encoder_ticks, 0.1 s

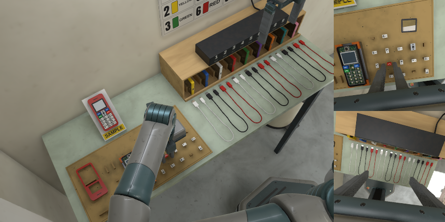R joints 115 29 -86 106 -64 99 -100, 514 -93 276, 0 0 -100, 0 -100 0, 128. L joints 96 70 -101 122 -91 84 47, 485 388 23, 0 0 -100, -9 -100 0, 22. Torso joints 654. Base. Camera 155 559 904, 46 -27 -85, -60 -80 -7
3356,2373,1067,3256,1315,3169,914,128,3141,2841,899,3435,1009,3009,2585,22,654,0,0,2048

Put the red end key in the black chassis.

3356,2373,1067,3256,1315,3169,914,128,3141,2841,899,3434,1010,3008,2583,18,654,0,0,2048
